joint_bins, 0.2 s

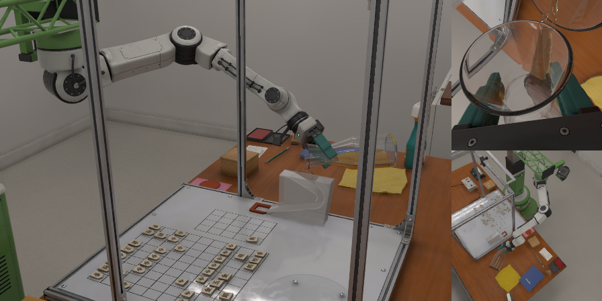R joints 29 101 118 78 41 14 153, 616 -680 864, -26 -76 -60, 62 34 -71, 61. Torso joints 296. Camera -813 -1090 1497, 82 43 -38, 45 -89 -2

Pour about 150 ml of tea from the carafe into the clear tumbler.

126 127 126 133 142 125 117 140 127
